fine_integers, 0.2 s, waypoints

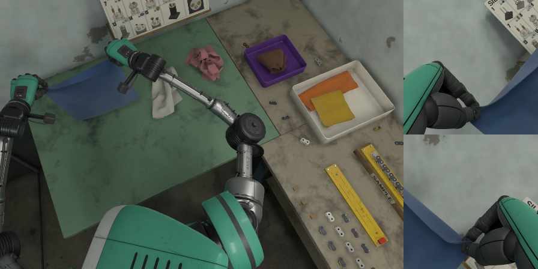R 691 -116 1176, 48 22 -85, 77 36 53, 0, tips 13 41 125, 17 50 125, 6 45 63, -10 43 56, -22 42 51. L 690 115 1175, 48 -22 -85, -77 36 -53, 0, tips 14 -41 125, 17 -51 125, 6 -45 63, -10 -43 56, -22 -41 51. Base. Camera -13 -105 2042, 35 -17 -92, -44 -90 0
69097,-11636,117550,14809,23313,6699,0,1306,4051,12477,1689,4986,12516,621,4481,6275,-989,4317,5602,-2191,4194,5081,68992,11472,117523,-14868,23247,-6684,0,1412,-4067,12548,1676,-5098,12549,643,-4491,6290,-997,-4301,5608,-2175,-4144,5095,0,0,0

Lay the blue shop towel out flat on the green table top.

67295,-11600,116601,14665,23415,6807,0,1594,5526,11976,1877,3724,12026,621,4456,6346,-1000,4339,5595,-2155,4195,5073,67162,11446,116557,-14722,23384,-6714,0,1606,-5518,12049,1887,-3752,12058,645,-4463,6302,-1058,-4245,5572,-2136,-4144,5092,-13,-2,0
